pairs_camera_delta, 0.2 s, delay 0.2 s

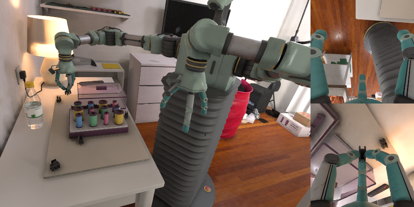R -469 -83 992, -15 88 45, -65 -43 63, 14, tips 0 -15 146, 13 8 146, -13 7 145. L 94 33 603, -14 88 45, -81 -36 46, 142, tips 0 82 147, 71 -41 147, -71 -41 147. Base. Camera 553, 14 -88 -45

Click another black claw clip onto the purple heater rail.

R: position x=+69 y=-9 z=-24 rotation rx=-2.4 ry=+16.2 rz=+8.0 grip=-14 thumb thumb_x=+0 thumb_y=+7 thumb_z=-3 index index_x=-8 index_y=-7 index_z=-5 middle middle_x=+6 middle_y=-3 middle_z=-3 | L: position x=+0 y=+0 z=+0 rotation rx=+0.0 ry=+0.0 rz=+0.1
